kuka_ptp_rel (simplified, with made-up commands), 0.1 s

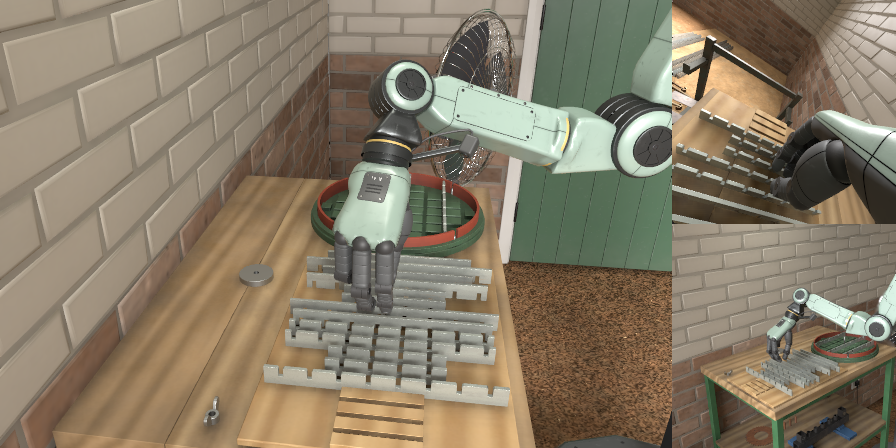R joints 3 16 92 32 -89 -57, 612 85 84, -1 -1 -100, 52 85 -1, 9, tips 20 42 149, 31 70 150, 8 70 150, -13 49 80. Torso joints 768. Base. Camera 776 733 514, -14 -88 -44, -99 16 -1

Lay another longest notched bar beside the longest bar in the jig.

PTP_REL {A1 -1.85, A2 1.71, A3 -2.97, A4 0.33, A5 0.68, A6 -1.56}
